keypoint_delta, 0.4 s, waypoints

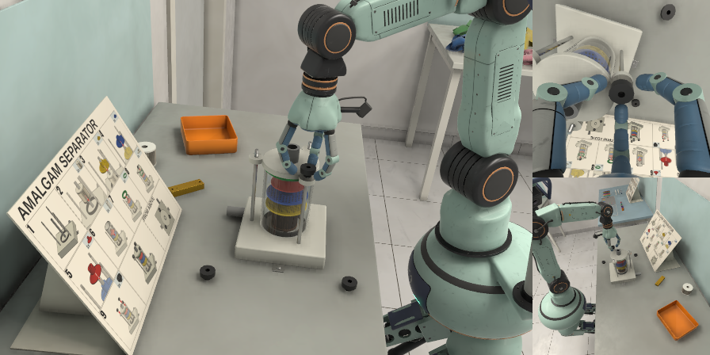R 112 473 856, 0 100 0, -35 0 -94, 39, tips 0 -27 146, 24 14 146, -24 14 147. Base. Camera 685, 4 51 86, 100 -7 0

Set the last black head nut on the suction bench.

R499500500542500464462500536t500499500i501500500m500500500 B500500500
